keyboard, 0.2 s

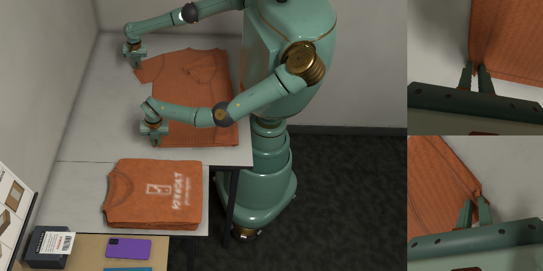R -311 1240 1531, -1 100 0, -100 -1 -5, 13. L -175 1240 1030, 0 100 0, 100 0 5, 13. Base. Camera 1255, 1 76 65, 100 -2 0

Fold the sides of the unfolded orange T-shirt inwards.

R> d2 x4 L> d2 x4
